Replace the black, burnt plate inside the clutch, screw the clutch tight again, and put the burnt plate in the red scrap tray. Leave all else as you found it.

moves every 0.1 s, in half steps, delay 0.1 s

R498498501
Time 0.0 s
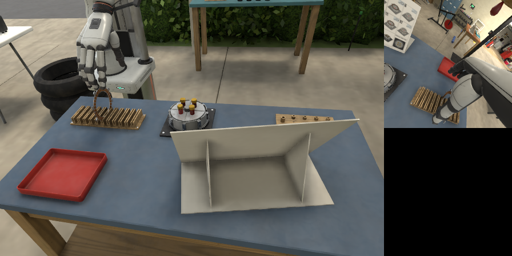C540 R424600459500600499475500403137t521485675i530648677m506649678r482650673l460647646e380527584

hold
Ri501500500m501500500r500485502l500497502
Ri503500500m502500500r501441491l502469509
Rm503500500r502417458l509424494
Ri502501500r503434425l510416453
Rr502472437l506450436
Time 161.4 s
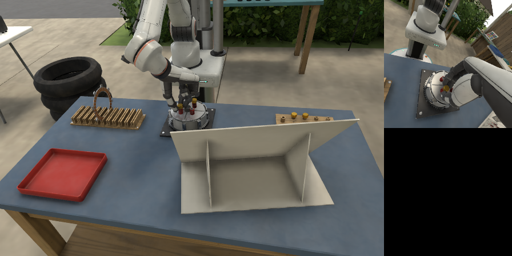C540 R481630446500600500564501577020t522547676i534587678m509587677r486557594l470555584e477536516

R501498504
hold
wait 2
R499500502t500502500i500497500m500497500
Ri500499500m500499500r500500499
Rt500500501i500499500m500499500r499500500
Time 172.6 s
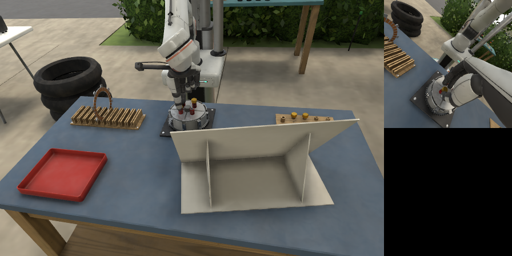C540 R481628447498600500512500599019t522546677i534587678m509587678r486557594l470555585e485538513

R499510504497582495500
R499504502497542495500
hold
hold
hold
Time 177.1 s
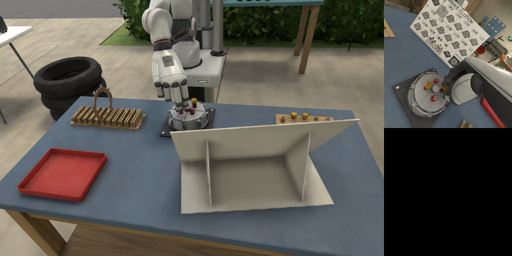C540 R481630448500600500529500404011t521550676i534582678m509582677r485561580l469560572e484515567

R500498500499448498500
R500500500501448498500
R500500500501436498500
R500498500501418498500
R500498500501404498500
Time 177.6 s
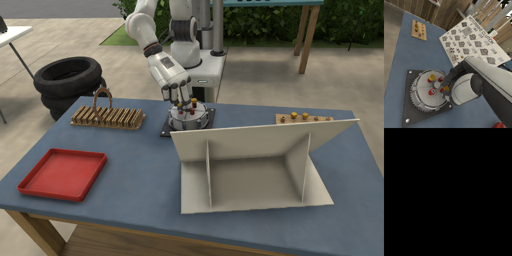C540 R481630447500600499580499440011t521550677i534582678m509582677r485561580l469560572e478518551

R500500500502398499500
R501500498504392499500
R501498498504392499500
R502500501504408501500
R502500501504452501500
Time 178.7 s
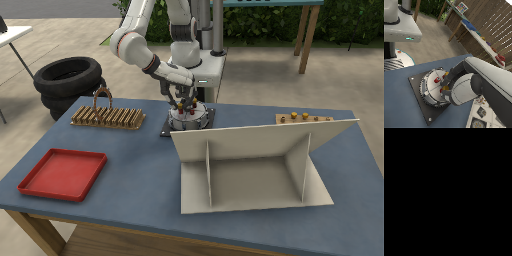C540 R481630447501600499593500537012t522550677i534583679m509582677r485561580l469560572e474530524

Rt500499500i500502500m500502500
Rt500499500i500502500m500503500
Rt500498500i500503500m500503500
Rt500497500i500503500m500503500
Rm500501500
Rt500500499m500501500r501497504l501497504
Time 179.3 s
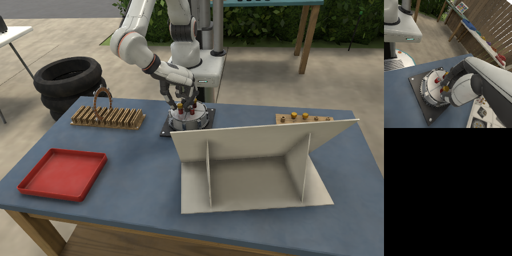C540 R481630447500600500593500537020t522545677i534587679m509586678r485561580l469560572e474530525

Rr501495506l500498504
R499496504500518500500r500498508l501498508
R499488504500560500500r500499505l501499505
R499480504500594500500r500500503l500500502
R498480506498610499500i500500499r500500503l500500502
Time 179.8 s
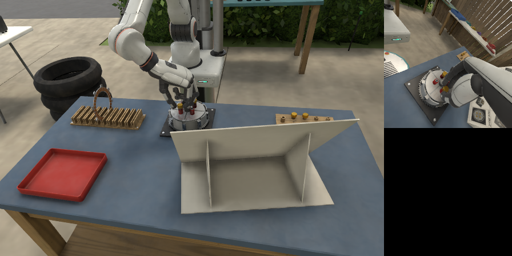C540 R481629447500600501600500508020t522546676i534588679m509587678r486557589l469556580e474527529

R500488506498608501500r500500503
R501494504496600501500r500500503l501500502
R501496504496592501500r500500503l501500502
R501496504496576501500
R501496502495564503500l500499502
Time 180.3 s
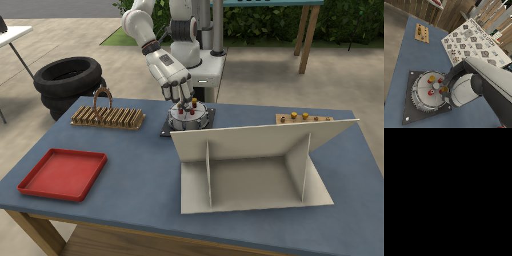C540 R481627448501600502566501425020t522546676i534587678m509587678r486557593l470556583e480517555

R501498502497556503500
R501498504497552503500
R499498502498544501500
R499498502498536501500
R501498502499532502500
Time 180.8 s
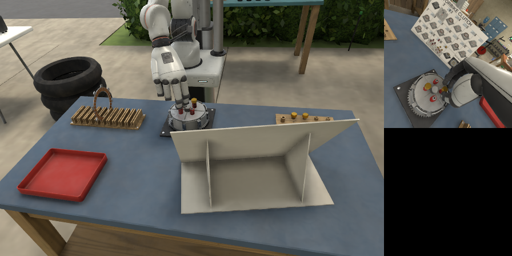C540 R481627448501600500524500403020t522546676i534587678m509587678r486557594l470555585e484515568

R502498501499530502500
R500498500499530502500
R500498500499528502500
R500498500499530502500
R501500502499530502500
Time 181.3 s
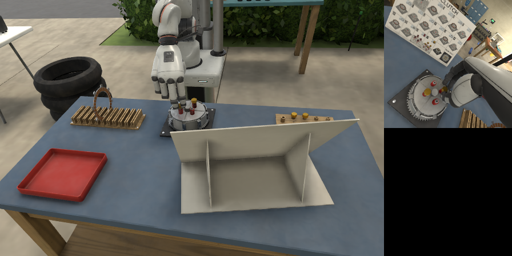C540 R482626448501600500495500400020t522546676i534587678m509587678r486557594l470555585e485515573

R499500502499530502500
R499500502499532502500
R500498500499532502500
R500498500501532502500
R498498499501530502500
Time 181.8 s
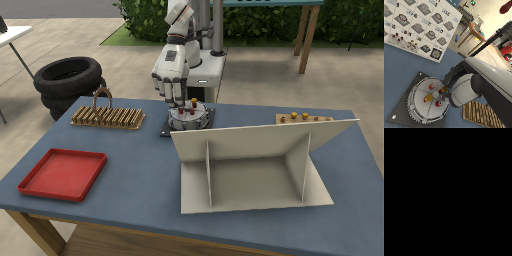C540 R482626448501600499466500406020t522546676i534587678m509587678r486557594l470555585e485515573

R498500499499532502500
R500500500499546502500
R500500500501566502500
R500500500501578502500
R501500498502588501500
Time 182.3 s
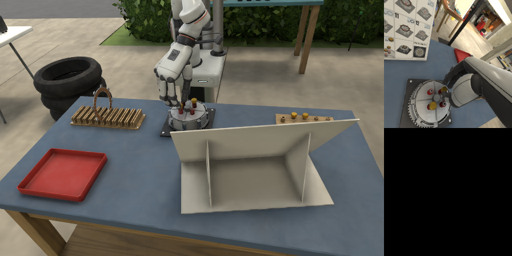C540 R482626448501600499422500437020t522546676i534587678m509587678r486557594l470555585e487516564

R501500498502596501500
R501502498502602501500
R500502500504608501500
R500502500504608499500
R500504500504610499500
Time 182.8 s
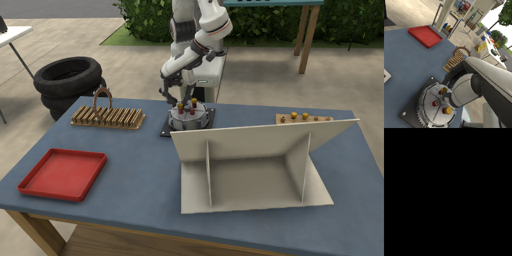C540 R482626447500600498402500517020t522546676i534587678m509587678r486557594l470555585e492521543

R499504502502612499500
R498504501503610497500
R498502501503610497500
R498502501501608496500
R497504503501608496500
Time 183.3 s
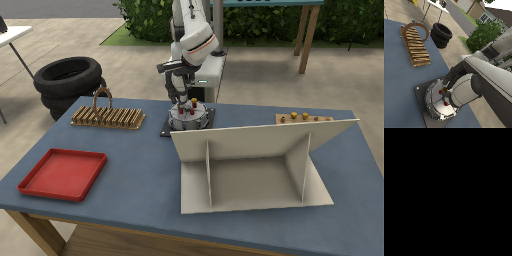C540 R482627446498600499465500594020t522546676i534587678m509587678r486557594l470555585e491534519

R497506503499608496500
R499510504499604496500
R499514504499602496500
R499510502497576495500
R499502502497536495500
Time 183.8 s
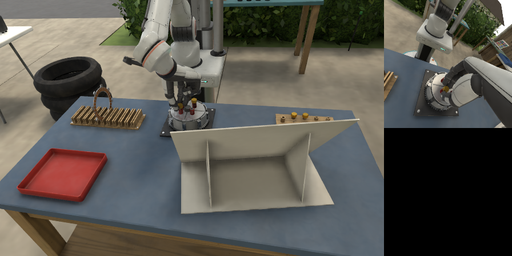C540 R481630447498600501557500582020t522546676i534587678m509587678r486557594l470555585e480537514

hold
hold
Rt499499500i500501500
hold
Rt500503500i499499500m500498500r500500499l501500499
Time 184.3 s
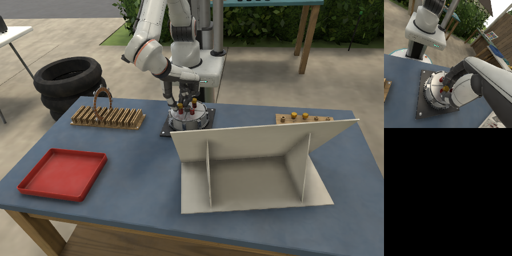C540 R481630447500600500564500577021t521545676i534588678m509587678r486557594l470555585e477536516

Rt500501500i500499500r499500500l501500500
R501500502t500503500i500496500m500495500
Rt500503500
R499498502i500496500m500495500
Rt500498500i500496500m500501500
R499498502500492500500i500496500
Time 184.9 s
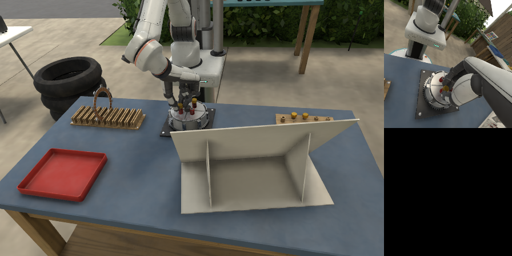C540 R482630447500600500564500577014t522548677i534584678m509582678r485557594l470555585e477536516

R499500502498456499500t500503499i499500500m500497499
R500500500498418499500t500509498i499498499m500494498r500501497l500501497
R502498501500396500500t501512497i499496498m500493498r501500496l501500496
R502498501501390502500t500512497i499494498m499493497r500500496l501501496
R501498502501390504500t500512497i499494498r500500496l501501496
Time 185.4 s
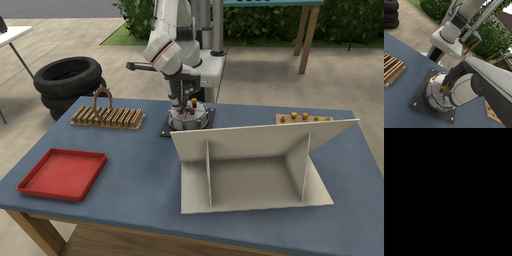C540 R482630447501600499517501598012t522549676i534583678m509582678r486557591l470556582e483537514

R501498502501390504500r500500496
R501498502501390502500r500501496l500501497
R499498504501388502500r500501496l500501497
R499498504499392502500
R499498504499388502500r500501496l500501497
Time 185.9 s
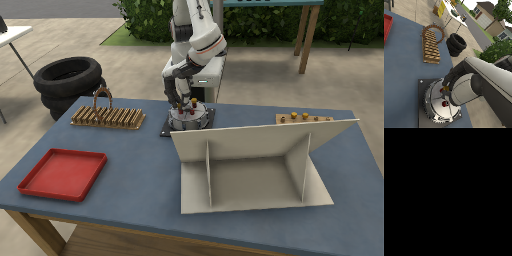C540 R482630447501600500425501566011t522550676i534582678m508581678r486558585l470558576e493529525

R499498504499392502500
R499498504498390501500
R497498503498394501500t499512496r499502498l500501498
R497498503498398499500
R497498503498408499500
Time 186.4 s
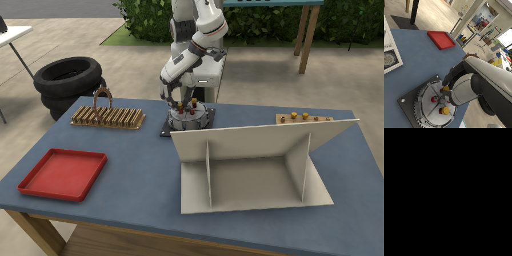C540 R482630447500600500405500469011t522550676i534582678m508581677r486559581l469559573e490518551

R497498503498418499500
R499500504498422499500
R497500503497440497500
R497498503497460497500
R498498501499470498500
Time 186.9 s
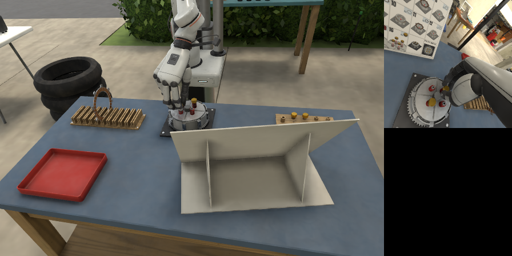C540 R482630448500600501452501412011t522550676i534582678m508581678r486560580l469560572e485515569

R498500501498472499500
R498500501498472499500
R499500502499472498500
R499500502499470498500
R498500501501472498500
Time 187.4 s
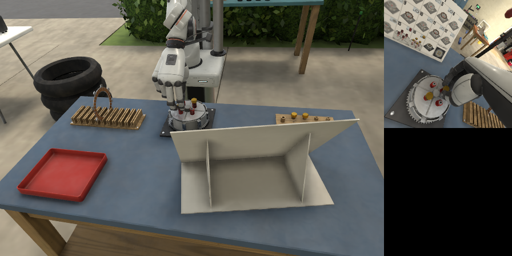C540 R482629448500600500478500402011t522550676i534582678m508581678r486560580l469560572e485515571

R498500501501472498500
R498500501499472498500
R498500501499472498500t498511496r500501499
R499500502501474498500
R500500500501472498500
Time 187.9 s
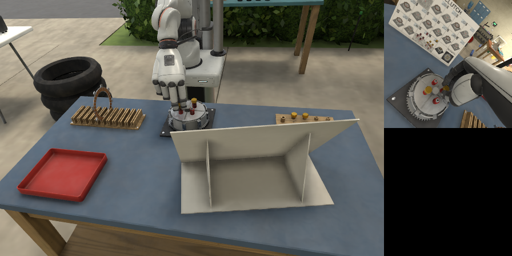C540 R481629448500600500505500400011t522550676i534582678m508581678r486560579l469560572e485515570

R498498499501472498500
R498498501501472498500
R499500502500464500500
R500500500498454499500
R498498499499448498500
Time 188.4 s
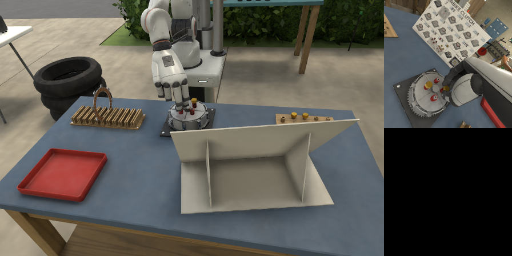C540 R481629448499600500533500405011t521550675i534582678m508582678r486561579l469560572e484516566

R498498499501446496500
R498498499502436499500
R498500499502418499500
R498500499502406499500
R498500499503398497500
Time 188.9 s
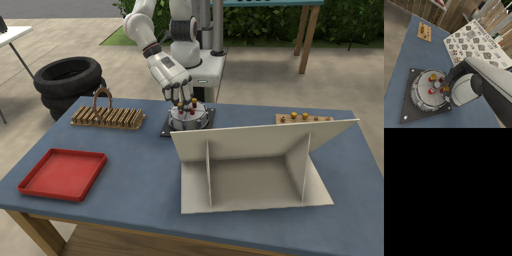C540 R481629447499600499580500440011t521550675i534582677m508581678r486561579l469560572e479518551

R499500498503392497500
R501500498504390499500
R501500498504406501500
R501500498506452502500
R500500500506486500500
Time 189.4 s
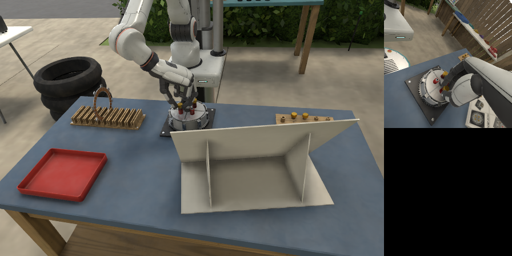C540 R481629447500600497595500531011t521550675i534582678m508581678r486561579l469560572e474528527

hold
hold
R499496502
R499492502
R499490502499500502500
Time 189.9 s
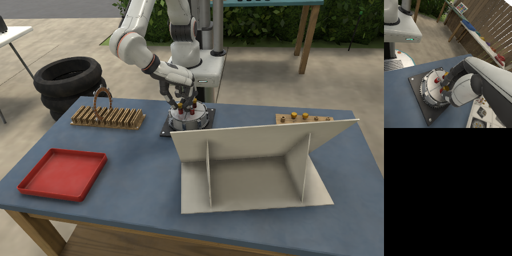C540 R481630447501600500593499537011t521550675i534582678m508581678r486561579l469560572e474530524

R499490502t499509498i499497499
R499490502t499507499m501494498
R499490504
Ri499498499
hold
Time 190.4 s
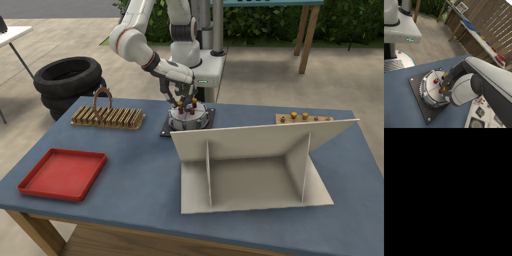C540 R481627447500600499593500537012t521549676i534582678m509582678r486561579l469560572e474530525

R499498502
hold
R499494502
R501480502500502500500
R508466502500504500500t500509497m499494497
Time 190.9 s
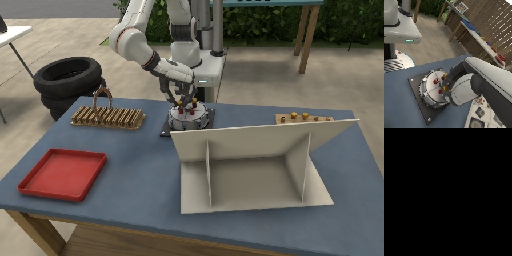C540 R481627447500600500593500537012t521549676i533582677m509582678r486561579l469560572e474530525

R535468502500516500500
R565478501500528500500
R587492502500536500500
R600500501498542499500t501510497i499496499m500493497
R608504504498546499500t501512497
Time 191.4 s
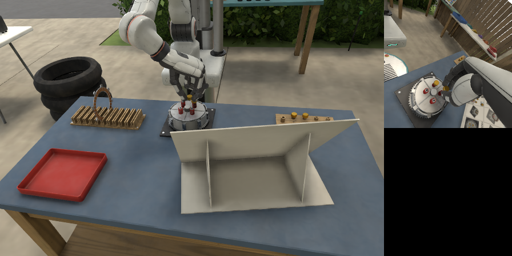C540 R493621446500600500598500519012t521549676i533583677m509581678r486561579l469560572e478525532

R608506504498546499500m500492496
R608508504496546499500i499495498
R608508504494546498500t500512496
R608508504495546496500
R608508504495546496500
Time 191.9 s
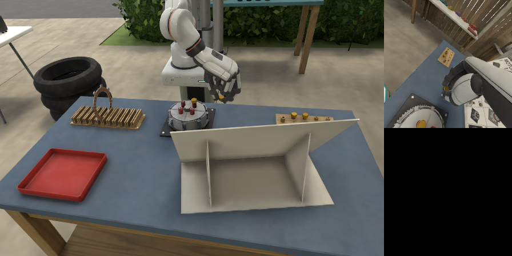C540 R522623446499600501597502477011t522549676i533582677m509581678r486561579l469560572e486520543

R606510503494544498500
R604508502494544498500
R596508502496540499500
R583506502496536499500
R577506503496534499500
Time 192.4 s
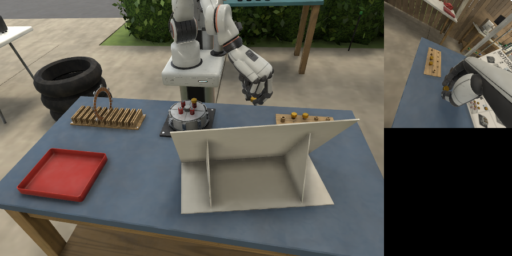C540 R550626445499600501580502440011t522549676i533582677m509581678r486561579l469560572e492519549

R568504502496528499500
R563504500496526499500
R558504501496524499500
R560504504496524499500
R560504502496524499500i500496499
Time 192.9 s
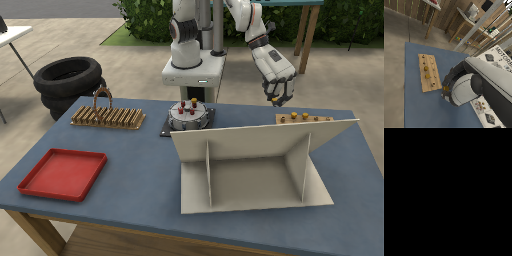C540 R569628444499600501561501421011t522549676i533582677m509581678r486561579l469560572e498520548

R558504501496524499500
R560506502498526499500
R568506502498530499500
R577506501498532501500
R585508501498534501500
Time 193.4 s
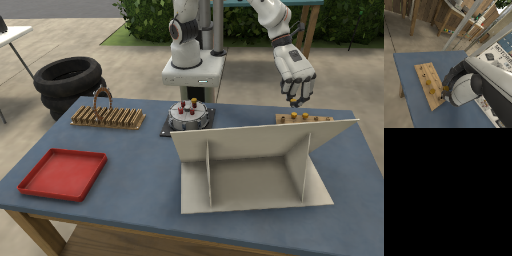C540 R586630444500600501539500408011t522550676i534582677m509581678r486561579l469560572e508523545

R596512500498536499500
R585524501498528499500
R562542502
R533550502
R510544501498500499500
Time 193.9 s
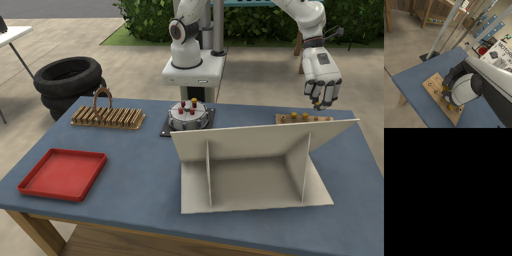C540 R608636444500600501514501401011t522550676i534582677m509581678r486561579l469560572e525533538

R500530500
R498512501t500510497i499497499m499493497
R498500501t500509497i499498499
Rt500508498i499498500
hold
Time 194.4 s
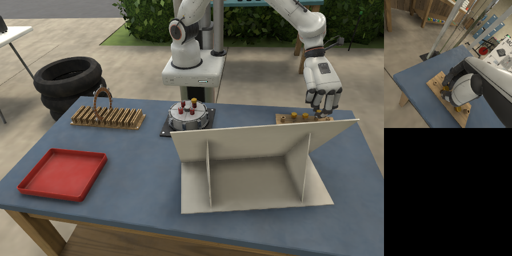C540 R610643443500600500514500401011t522550676i534583677m509581678r486561579l469560572e528535536

hold
hold
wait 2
R498500501
R498504501
R498506501
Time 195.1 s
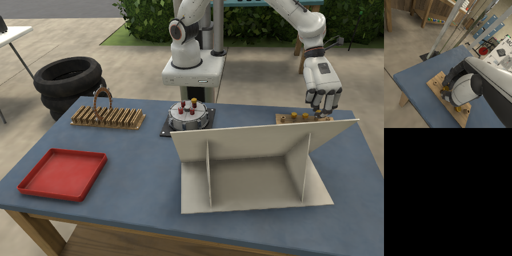C540 R610643443500600500514500401012t522549676i534583678m509581678r486561579l469560572e528535536

R498506501
R498506501
R498506501
R499506502
R499508504t499510497m500494497
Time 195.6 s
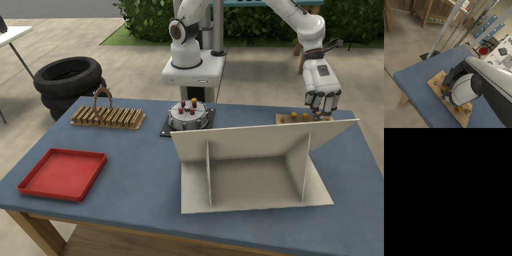C540 R610645443500600500515500401012t522549676i533583678m509581678r486561579l469560572e528536536

R498498501t499512496i499497498m500493497
Rt500513496
hold
Rt499512497i499496499
hold
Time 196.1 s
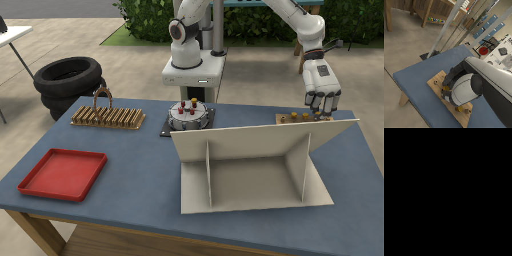C540 R610645443500600500514500401011t522550676i533583677m509581678r486561579l469560572e528536536

hold
Rt499510497i500497499m500493497
R498500499t499508497m500494497
R500500500
hold
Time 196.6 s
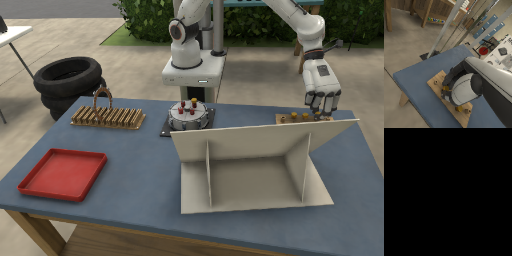C540 R610645443500600500514500401012t522549676i534583678m509581678r486561579l469560572e528536536

R501498504
R501500504
R498500506
hold
R495500503t499510497
